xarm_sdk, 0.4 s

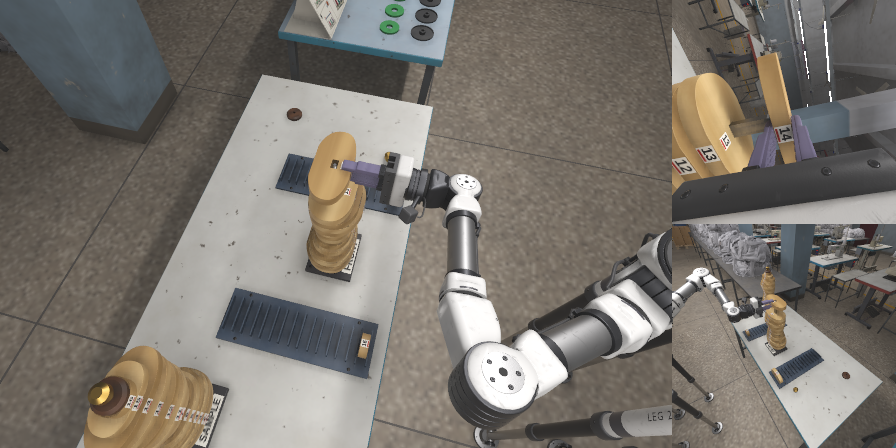R 789 -120 410, 100 0 0, 0 0 100, 21. Base. Camera 697 348 1057, 11 -47 -88, -97 -25 1
arm.set_servo_cartesian([788.6, -120.4, 409.8, 89.9, 0.2, 89.8])
arm.set_gripper_position(160)
base.move(0.0, 0.0, 0.0)

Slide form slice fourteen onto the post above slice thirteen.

arm.set_servo_cartesian([786.9, -121.0, 386.4, 89.9, 0.2, 89.8])
arm.set_gripper_position(0)
